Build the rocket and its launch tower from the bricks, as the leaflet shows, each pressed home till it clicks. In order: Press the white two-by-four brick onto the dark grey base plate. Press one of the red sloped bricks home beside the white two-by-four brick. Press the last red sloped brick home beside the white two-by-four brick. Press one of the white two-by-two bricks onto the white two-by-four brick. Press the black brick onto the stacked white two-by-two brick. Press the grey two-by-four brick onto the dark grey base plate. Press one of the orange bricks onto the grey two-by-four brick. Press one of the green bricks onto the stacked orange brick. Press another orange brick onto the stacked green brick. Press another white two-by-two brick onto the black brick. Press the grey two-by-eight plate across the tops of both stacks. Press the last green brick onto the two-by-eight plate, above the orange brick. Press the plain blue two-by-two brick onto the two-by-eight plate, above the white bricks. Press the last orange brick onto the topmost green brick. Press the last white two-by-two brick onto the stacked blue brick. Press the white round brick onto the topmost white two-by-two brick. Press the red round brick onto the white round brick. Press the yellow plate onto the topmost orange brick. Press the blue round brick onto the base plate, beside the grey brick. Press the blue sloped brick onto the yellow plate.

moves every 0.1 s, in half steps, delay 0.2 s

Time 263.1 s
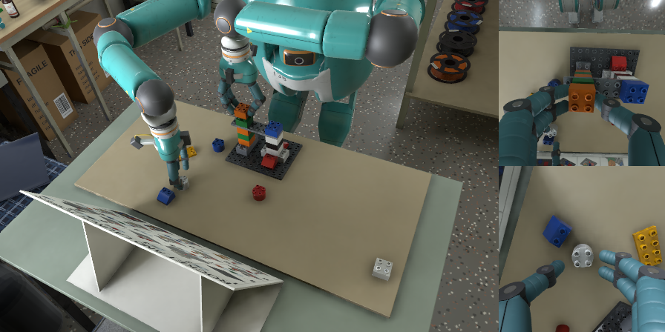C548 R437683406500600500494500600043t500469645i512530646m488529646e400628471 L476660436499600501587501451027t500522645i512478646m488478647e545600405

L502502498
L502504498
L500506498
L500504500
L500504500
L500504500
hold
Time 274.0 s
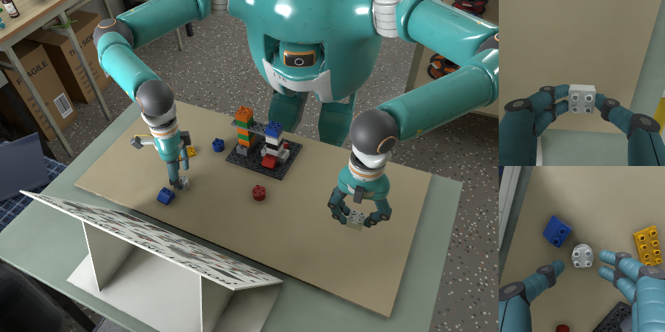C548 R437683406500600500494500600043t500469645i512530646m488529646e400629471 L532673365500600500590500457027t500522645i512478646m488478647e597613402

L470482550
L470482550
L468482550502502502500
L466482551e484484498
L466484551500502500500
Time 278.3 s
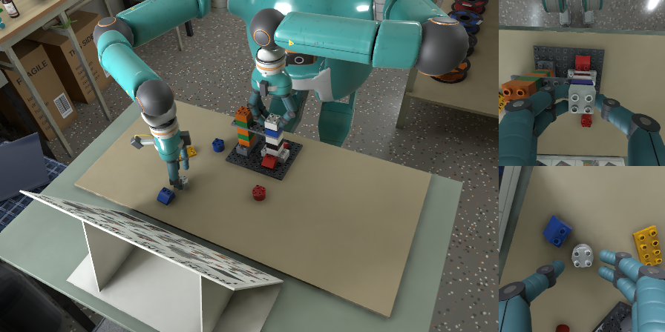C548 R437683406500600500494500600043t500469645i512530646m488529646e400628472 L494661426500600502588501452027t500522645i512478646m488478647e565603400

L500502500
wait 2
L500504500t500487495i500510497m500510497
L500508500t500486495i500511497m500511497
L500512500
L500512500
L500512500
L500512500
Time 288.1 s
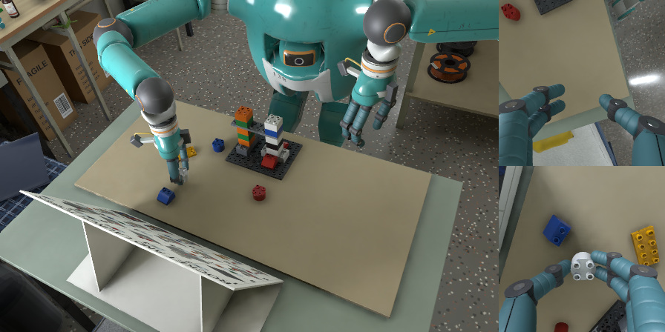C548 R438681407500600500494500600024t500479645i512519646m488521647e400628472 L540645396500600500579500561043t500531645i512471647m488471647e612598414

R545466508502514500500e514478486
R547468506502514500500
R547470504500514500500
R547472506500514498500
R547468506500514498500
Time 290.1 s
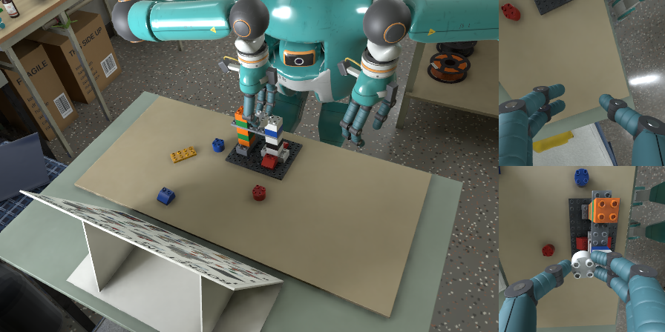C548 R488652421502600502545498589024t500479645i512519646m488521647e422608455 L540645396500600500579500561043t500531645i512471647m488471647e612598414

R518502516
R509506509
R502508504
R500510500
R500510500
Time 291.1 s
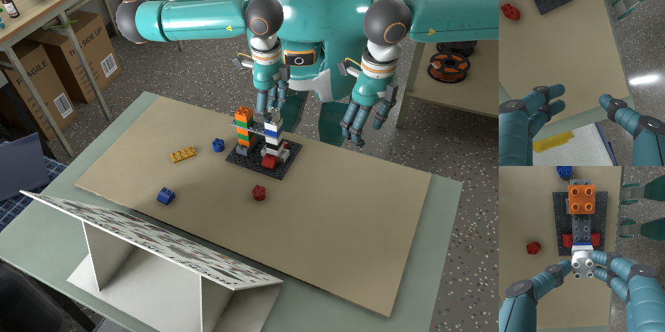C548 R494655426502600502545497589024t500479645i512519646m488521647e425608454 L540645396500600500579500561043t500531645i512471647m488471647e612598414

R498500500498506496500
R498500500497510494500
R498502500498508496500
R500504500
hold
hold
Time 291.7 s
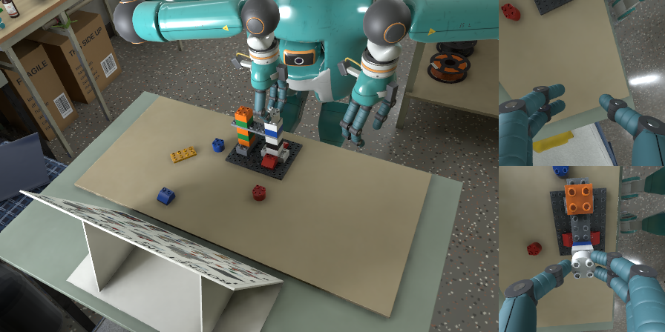C548 R493655426504600500549498587024t500479645i512519646m488521647e423609455 L540645396500600500579500561043t500531645i512471647m488471647e612598414

R500502500t500508498m500490497
R500506500t500510497i500496499m500489496
R500510500
R500512500t500511496i500494499m500488496
R500512500t500513496i500493499m500487496
R500512500t500514494i500492498m500486495
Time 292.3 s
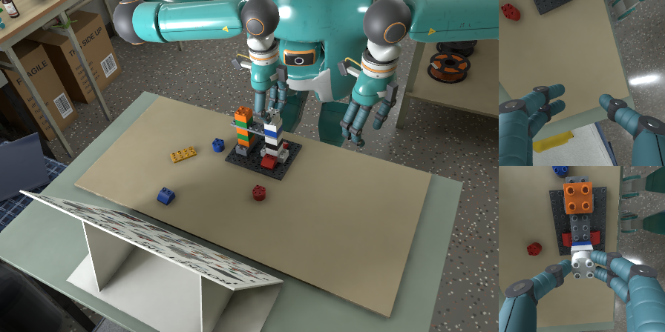C548 R493656426505600500549498587023t500479645i512519646m488521646e423609455 L540645396500600500579500561043t500531645i512471647m488471647e612598414

R500514500t500514495
hold
R500512500
hold
R500512500
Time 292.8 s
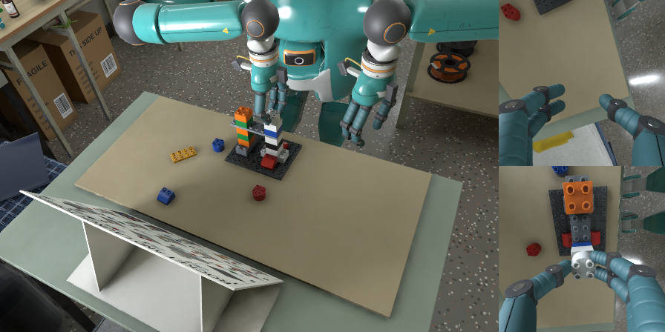C548 R493656426505600500549498587022t500480645i512518646m488521646e423610455 L540645396500600500579500561043t500531645i512471647m488471647e612598414

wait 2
R500508500t500507498i500496499m500493498
R500506502t500501500i500499500m500499500
R500504502t500498500i500501500m500501500
R500502500t500498500i500503500m500503500
R502496500t500497500i500504500m500504500
R502490500t500493500i500509500m500507500
R500482500t500493500m500505500
R500478500
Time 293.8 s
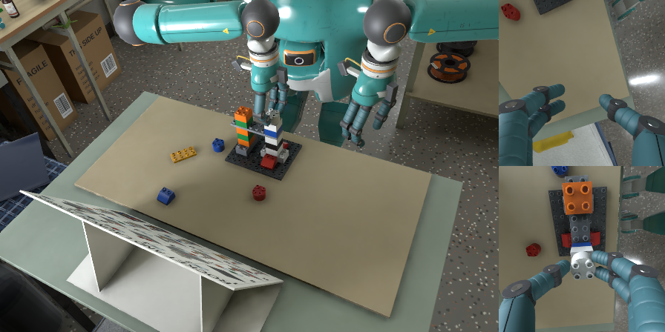C548 R493656426504600500549498587029t500477645i512521646m488524646e423610455 L540645396500600500579500561043t500531645i512471647m488471647e612598414

R498474500
R498476500
R500486500
hold
R500500500
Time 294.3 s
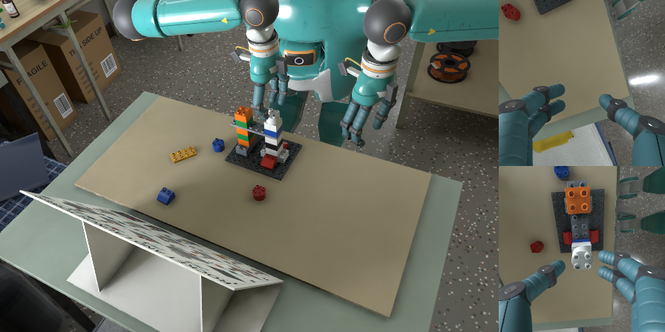C548 R493651426504600500549498587041t500470645i512528646m488528646e423607455 L540645396500600500579500561043t500531645i512471647m488471647e612598414

hold
R500500498
R496498486500502500500
R493498477500508500500
R491500473500518500500
R491502473500524502500
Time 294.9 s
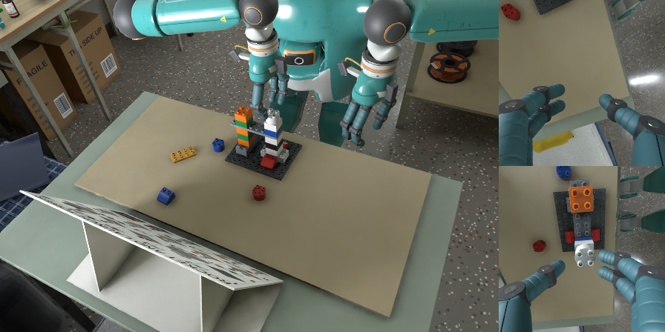C548 R493650424505600500550498586042t500470645i512529646m488528646e424607455 L540645396500600500579500561043t500531645i512471647m488471647e612598414

R490504471500530502500
R490506469500532500500m500501500
R490506469500532500500e506494497
R490506469500532500500
R490504469500532500500
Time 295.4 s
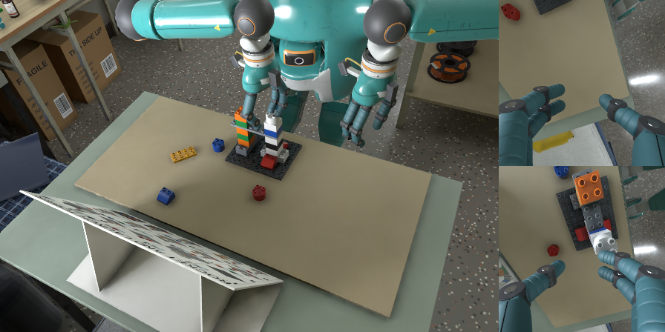C548 R490651416504600500571498571042t500470645i512529646m488529646e425607454 L540645396500600500579500561043t500531645i512471647m488471647e612598414

R490506471500532502500
R491510475500532502500
R493514477500532500500t500499500i500501500
R494520481500532500500
R494524483500534502500
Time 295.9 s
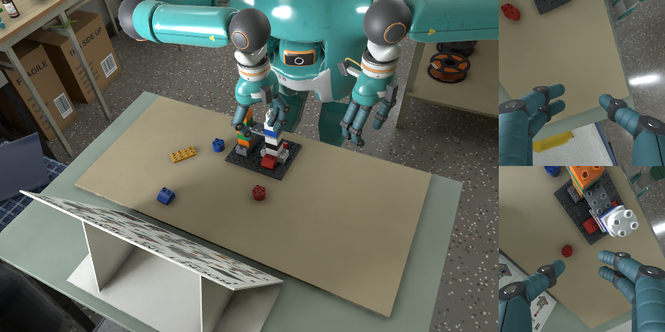C548 R488653408503600499589498546042t500470645i512529646m488529646e427606453 L540645396500600500579500561043t500531645i512471647m488471647e612598414

R496528484500534502500
R496528484500532500500e502506498
R496528484500532500500
R496528486500532500500
R496530486500532500500
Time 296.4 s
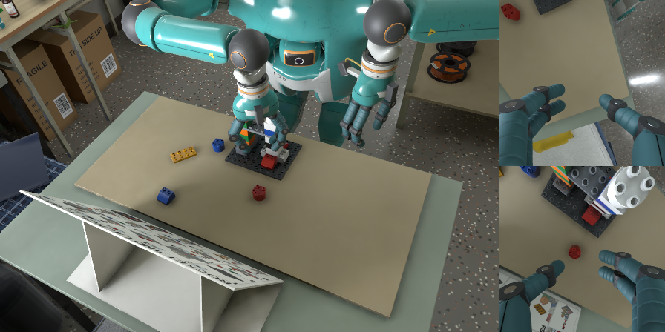C548 R486660404502600499599498515043t500469645i512529646m488529646e428609452 L540646396500600500579500561043t500531645i512471647m488471647e612598414

R494530485502532500500
R496528484502532500500
R496528486500532502500
R497530488500532502500
R497530488500532500500
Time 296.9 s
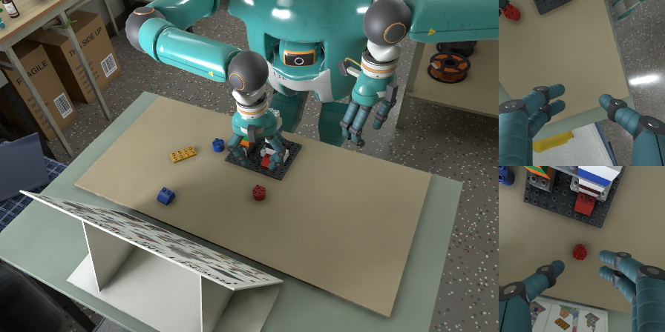C548 R485668400501600500599499484043t500469645i512529646m488529646e429613451 L540645396500600500579500561043t500531645i512471647m488471647e612598414

R496530486500532500500e506508497
R497528488500530502500
R499530492500526502500
R499536494500522500500
R497532494
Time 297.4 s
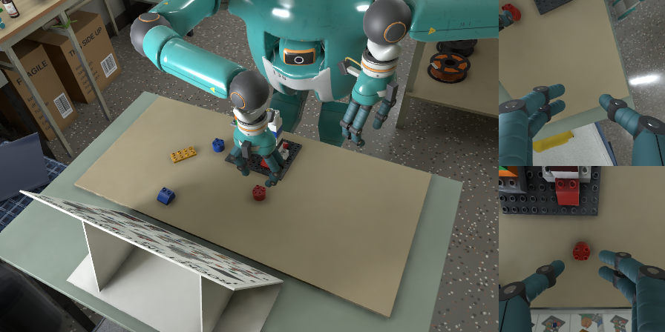C548 R484676396500600500590500456043t500469645i512529646m488529646e431616449 L540645396500600500579500561043t500531645i512471647m488471647e612597414

R498530496500504500500
R500520500
hold
hold
hold
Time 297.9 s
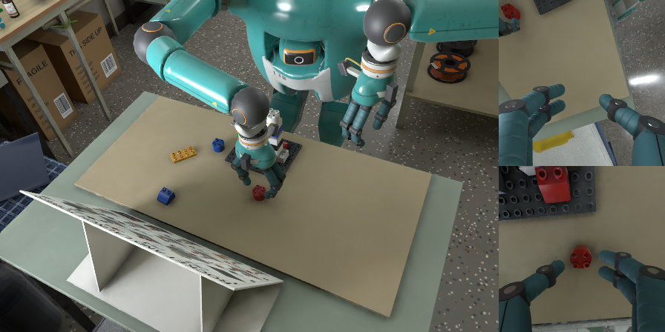C548 R484683396500600500586500449043t500469645i512529646m488529646e432620449 L540645396500600500579500561043t500531645i512471647m488471647e612597414

R500502500
R500508500
R500514502t500503500i500498500m500498500
R498518502
R498520502
R498518502
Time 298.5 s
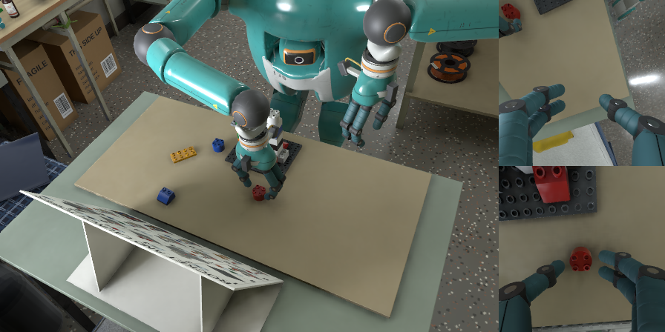C548 R484685396500600500586500449042t500470645i512529646m488529646e431621449 L540645396500600500579500561043t500531645i512471647m488471647e612597414

R498514502t500502500i500499500m500499500
R500510502t500499500i500501500m500501500
Rt500503499i500498500m500498500
R500502500500498500500t500499501i500500501m500500501
R500500500t500503501i500497501m500497501
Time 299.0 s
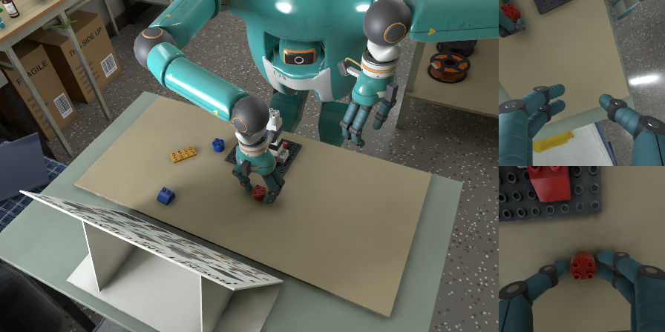C548 R483689396500600500586500449038t500472645i512528646m488527646e431624449 L540645396500600500579500561043t500531645i512471647m488471647e612597414

Rt500511500i500489500m500489500
Rt500512500i500488500m500488500
Rt500503499i500498499m500498499
Rt500504498i500498499m500497498
Rt500509496i500495498m500494497
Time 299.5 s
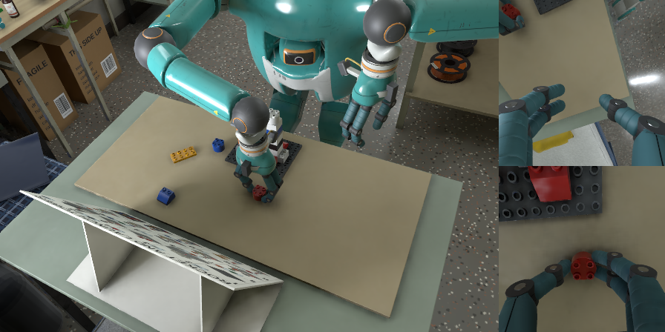C548 R483689396500600500586500450025t500479646i512520647m488521648e431624449 L540645396500600500579500561043t500531645i512471647m488471647e612597414

Rt500510496i500493498m500492497
Rt500511497i500492498m500491498
Rt500510497
Rm500491498
hold
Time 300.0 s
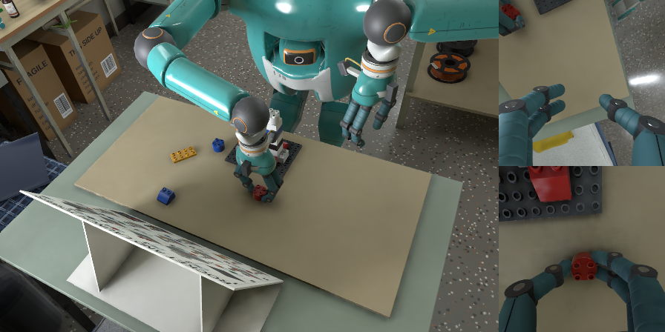C548 R483689396500600500586500450024t500480645i512520646m488521646e431624449 L540645396500600500579500561043t500531645i512471647m488471647e612597414

hold
R500496500
R500494500
R500490500
R500486500
R500482500
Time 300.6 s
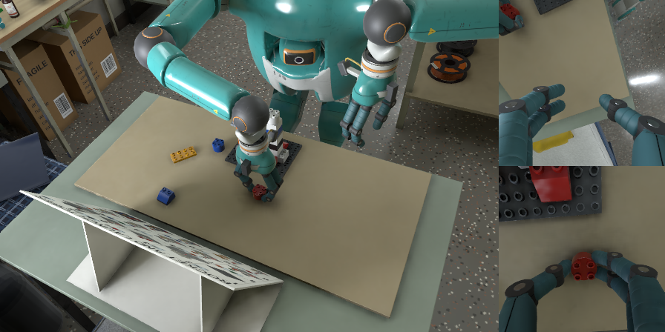C548 R483688396500600500586500450024t500480645i512520646m488521647e431624449 L540645396500600500579500561043t500531645i512471647m488471647e612597414

R500482500
hold
hold
R500500500
hold
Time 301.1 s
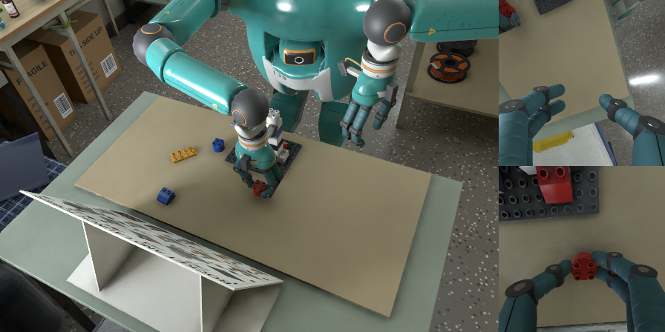C548 R483685396500600500586500450024t500480645i512520646m488521647e431622449 L540645396500600500579500561043t500531645i512471647m488471647e612597414

R500498500
R500488500e498486500
R500474500
R502460502
R504448503
R506446513
R508442519500498498500
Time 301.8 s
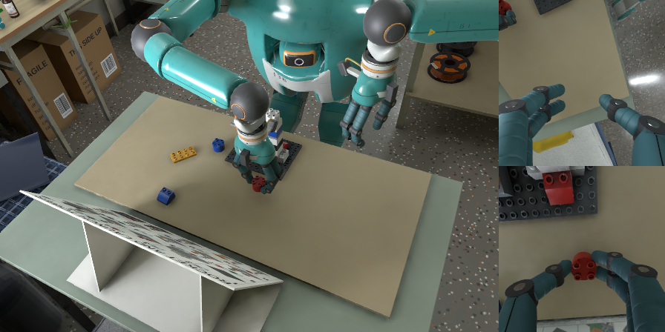C548 R484679396500600500586500450024t500480645i512520646m488521647e431618449 L540645396500600500579500561043t500531645i512471647m488471647e612599414

R509442523
R507446525e495466509
R509446525
R509444523502498500500
R509446525
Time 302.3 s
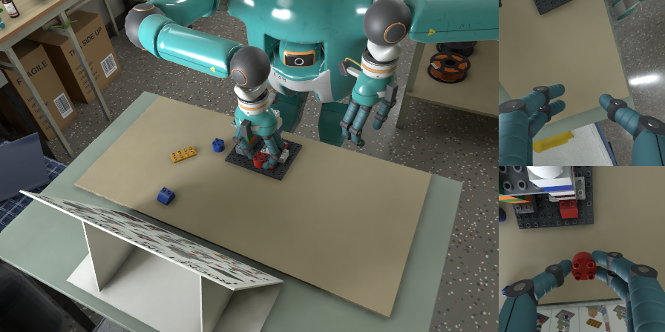C548 R486664402501600500587499450024t500480645i512520646m488521647e429610451 L540645396500600500579500561043t500531645i512471647m488471647e612598414

R511446527
R512456533
R513468541500498498500
R514484551e486480514
R517492556
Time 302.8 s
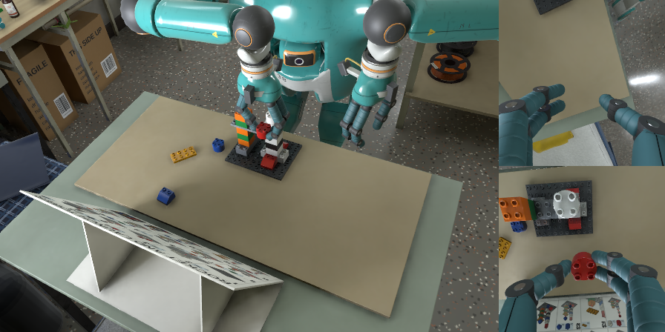C548 R489649409501600500587499451024t500480645i512520646m488521647e429602453 L540645396500600500579500561043t500531645i512471647m488471647e612598414

R517498554502500500500
R514502547
R510500535
R507500525
R503506512
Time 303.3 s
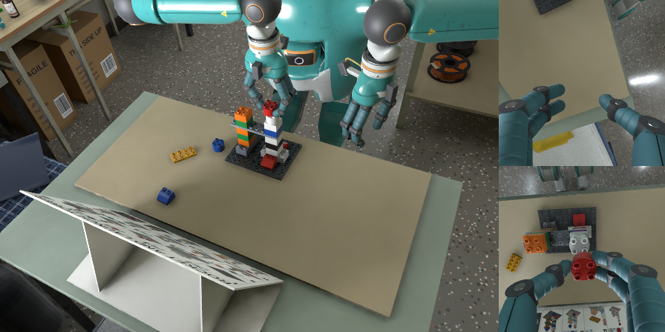C548 R493647422502600500588499452024t500480645i512520646m488521647e426599456 L540645396500600500579500561043t500531645i512471647m488471647e612598414

R500512502
R500512498
R500510500
R500508500
hold
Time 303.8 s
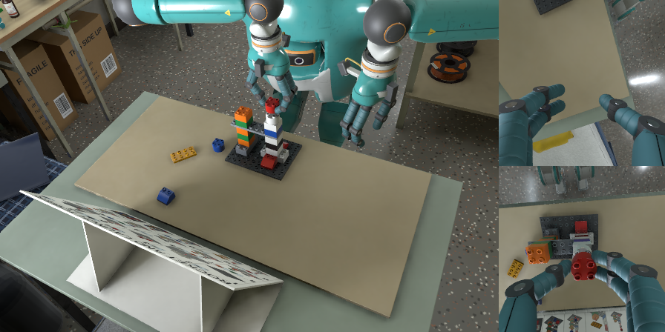C548 R494649427502600501588499452024t500480645i512520646m488521647e425600456 L540645396500600500579500561043t500531645i512471647m488471647e612598414

R500502500
hold
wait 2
R500504500
R498506500
R498506502
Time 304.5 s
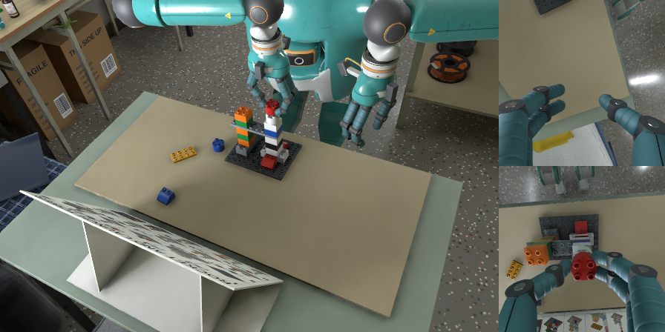C548 R494650427502600501588499452024t500480645i512520646m488521647e425600456 L540645396500600500579500561043t500531645i512471647m488471647e612598414

R500506502
R500506500
hold
R500502500
hold
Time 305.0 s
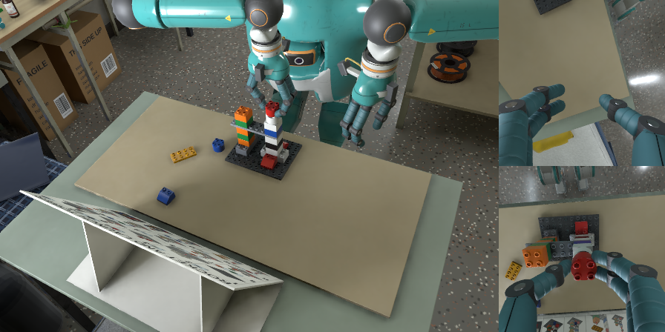C548 R494652427502600501588499452024t500480645i512520646m488521647e424601456 L540645396500600500579500561043t500531645i512471647m488471647e612598414

hold
R500506498t500513495i500490496m500488496
R500508498m500487496
R500510500t500514495
R500512500
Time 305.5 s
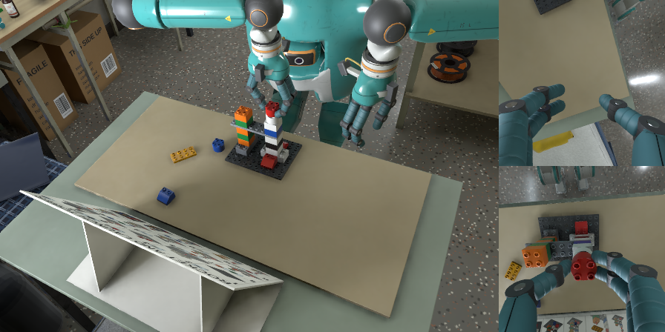C548 R494652427502600501588499452023t500480645i512520646m488521646e424601456 L540645396500600500579500561043t500531645i512471647m488471647e612598414

R498512500
R500512500
hold
R498512500
hold
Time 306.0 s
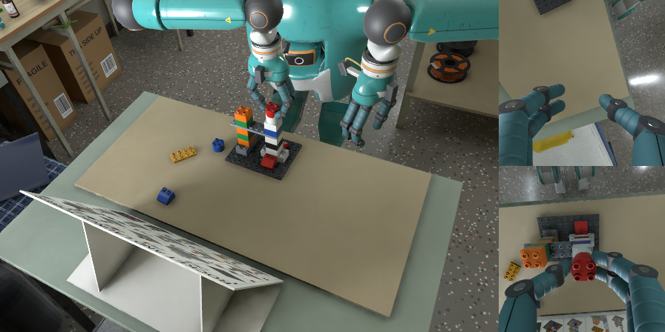C548 R494653427502600500588499452023t500480645i512519645m488521646e424602456 L540645396500600500579500561043t500531645i512471647m488471647e612598414

R500514498
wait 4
R498508498t500507498i500495499m500494499
R498504498t500500499i500499500m500499500
R500504498t500498500i500501500m500501500
R500502500t500497500i500503500m500503500
R498496500t500497500i500504500m500504500
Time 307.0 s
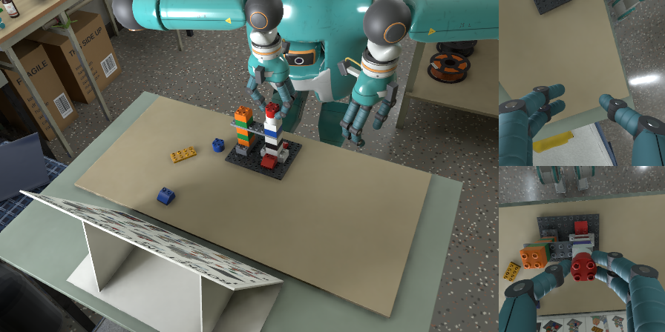C548 R494653427502600500588499452023t500480645i512520646m488521646e424602456 L540645397500600500579500561043t500531645i512471647m488471647e612598414

R498488500t500493500i500507500m500507500
R500480500i500507500
R500474500i500505500
R500470500i500502501
R500470500
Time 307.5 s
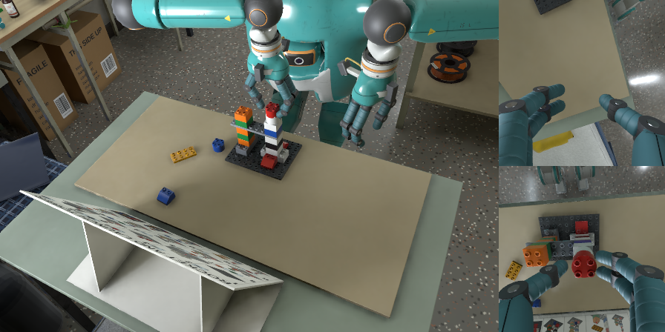C548 R493651427502600501588499452038t500472645i512526646m488527646e424601456 L540645396500600500579500561043t500531645i512471647m488471647e612598414

R502482500
R500494500
R500500500
hold
Rt500499501i500501500
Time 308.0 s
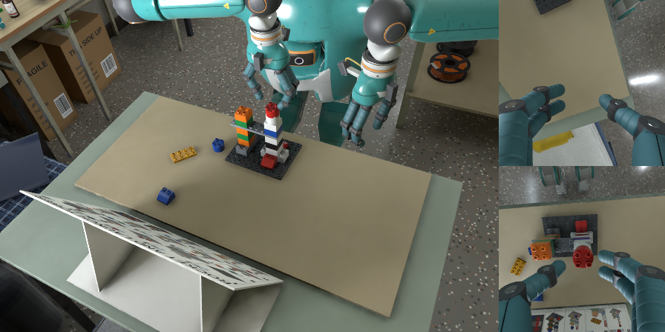C548 R494645427502600501588499452041t500471645i512529647m488529646e425598457 L540645396500600500579500561043t500531645i512471647m488471647e612598414

Rt500493503i500507502m500506502
Rt500481505i500520504m500521504
Rt500464502i500535502m500531503
Rt500465499i500536498m500538498
Rt500473496
Ri500514496
Rt500493497m500506498
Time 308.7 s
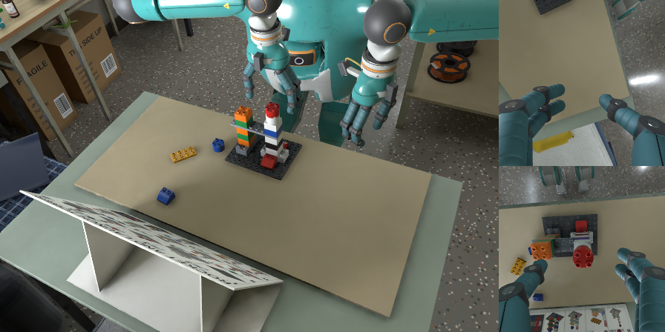C548 R494645427502600501588499452103t500439649i512560650m488558650e425598457 L540645396500600500579500561043t500531645i512471647m488471647e612598414

Rt500497499
R498500498t500503500i500496500m500497500
R485496492t500504501i500497501m500497501
R468494484t500512504i500491503m500492503
R449496482t500505500i500494500m500494500
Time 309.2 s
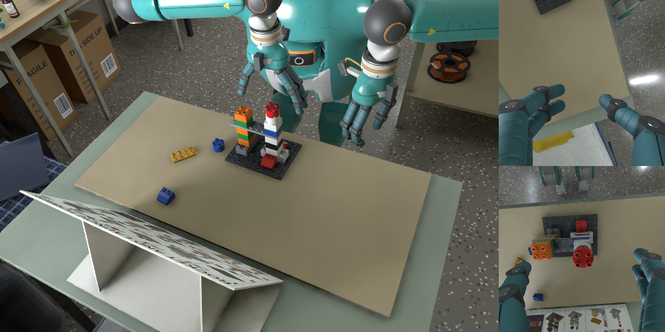C548 R493645427502600501588499452126t500425646i512572646m488573647e425599457 L540645396500600500579500561043t500531645i512471647m488471647e612598414

R434500484500502500500t500508498i500490499m500491499
R424504489500506500500t500505497i500493498m500493498e452506532
R418510492500512500500t500507499i500491499m500492499
R419514494500520502500t500507500i500489500m500490500
R419520498500526502500t500507500i500488500m500489500
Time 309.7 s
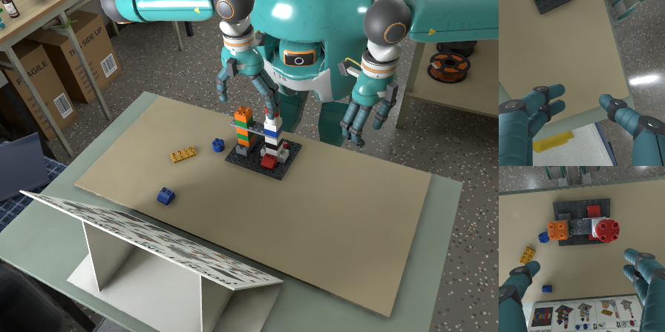C548 R479645423502600501587499450106t500437646i512560647m488561647e416600462 L540645396500600500579500561043t500531645i512471647m488471647e612598414

R426532505500526502500t500507499i500488498m500489499
R433544514500526502500t500507499i500488493m500489497
R436554520500528500500t500507500i500487488m500488492e456518548
R436560522500528500500t500508500i500488486m500487486
R436562524500528502500t500509496i500491490m500488487
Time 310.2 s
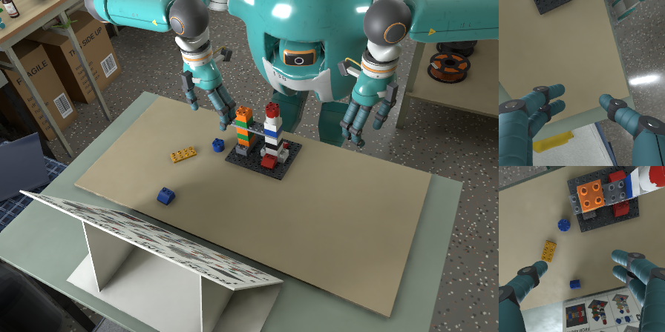C548 R458652423501600501573500432080t500448645i512543644m488546646e403605473 L540645396500600500579500561043t500531645i512471647m488471647e612598414

R438562524500530502500t500509492i500497495m500497493
R438564524500530500500t500509489i500498499m500497497
R442566521500528500500t500511488m500498499
R462570515500522502500t500510496i500495498m500497498
R483568508500514502500t500498503i500499500m500499499
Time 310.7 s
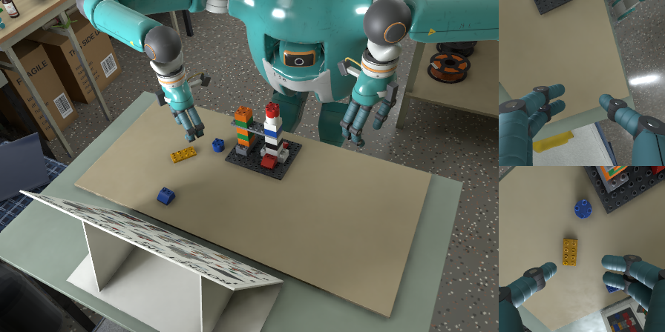C548 R440669430501600500552500414053t500461638i512530631m488532632e392612487 L540645396500600500579500561043t500531645i512471647m488471647e612599414

R494556503t500498500m500499500e496516502
R498540502t500500496i500502501
R500520502t500504494
Rt500504498i500497499m500496499
R500500500t500508498i500493497m500492497
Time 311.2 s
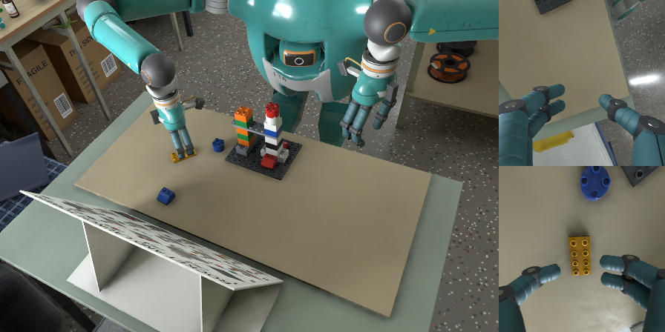C548 R434685432500600500541500409045t500467633i512528631m488529631e389617490 L540645396500600500579500561043t500531645i512471647m488471647e612598414

Rt500502499i500500499m500499499
Rt500499500i500503501m500503501
R500504500t500497500
R500510500i500502501m500502501
R500516500
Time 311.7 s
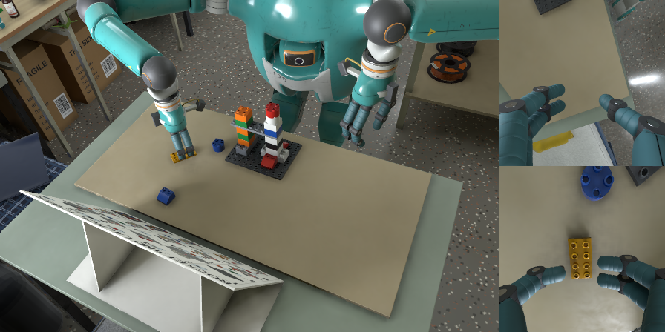C548 R434686432500600500542500409037t500472629i512526630m488526630e389618490 L540645396500600500579500561043t500531645i512471647m488471647e612598414

R500520502
R502522502
R502520500
R500516500
R498510500
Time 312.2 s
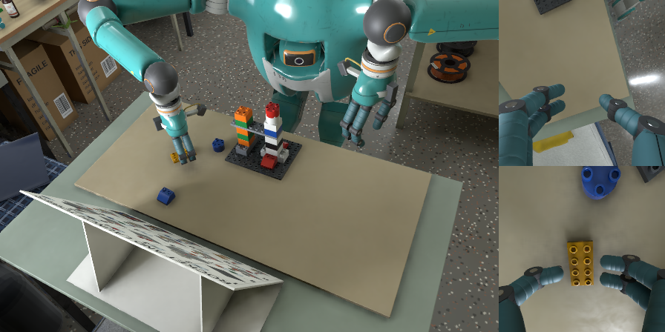C548 R435691432500600500542500409041t500470629i512528631m488528631e389620490 L540645396500600500579500561043t500531645i512471647m488471647e612598414

hold
R500502500
hold
hold
hold
R500502500
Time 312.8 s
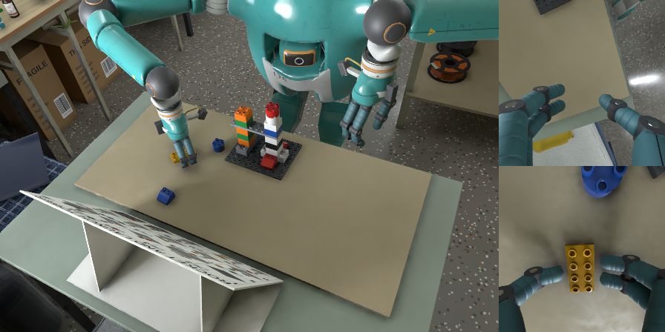C548 R435693432500600500542500409041t500470629i512528631m488528631e389621490 L540645396500600500579500561043t500531645i512471647m488471647e612598414

R500506500
R500506500
R500504500
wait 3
Rt500510500i500492500m500492500
Rt500514500i500488500m500488500
Rm500488500
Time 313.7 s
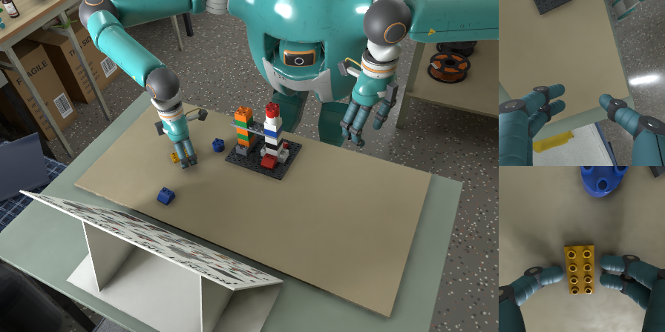C548 R435694432500600500542500409040t500471629i512528630m488528630e389622490 L540645396500600500579500561043t500531645i512471647m488471647e612598414

Rt500499500i500496500m500496500
Rt500498498i500500499m500500499
Rt500499497i500499498m500499498
Ri500500499m500500499
Rt500504499i500497499m500497499
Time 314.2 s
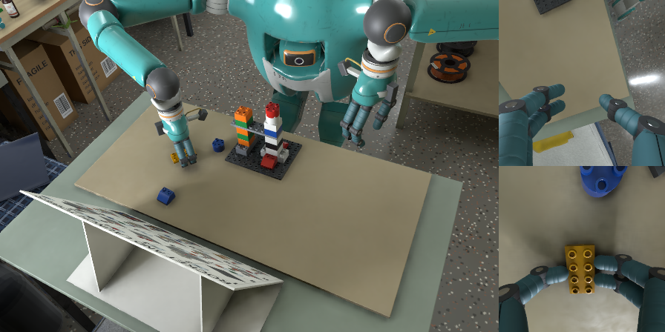C548 R435694432500600500542500409028t500476629i512521631m488521631e389622490 L540646396500600500579500561043t500531645i512471647m488471647e612598414

Ri500497500m500497500
R500498500t500503500
R500492500
R500488500
R500484502t500503499i500497499m500497499
R500482500
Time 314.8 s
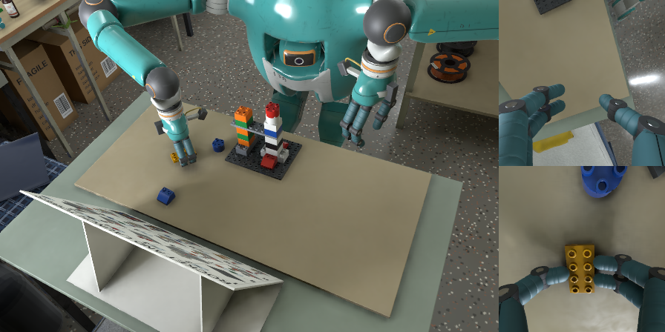C548 R435693432500600500542500409027t500477629i512521630m488521631e389621490 L540645396500600500579500561043t500531645i512471647m488471647e612598414

R500480500
R500486498
R500494498
hold
hold
